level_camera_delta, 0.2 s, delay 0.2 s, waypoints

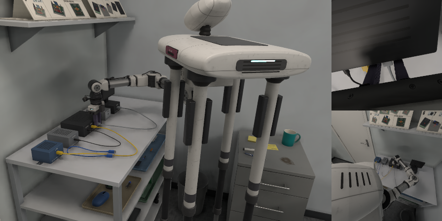R -374 644 1424, 2 100 0, 26 -1 97, 26. Base. Camera 686, 2 36 93, 100 -4 0

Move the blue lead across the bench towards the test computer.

R500499500500501500506 B500499500
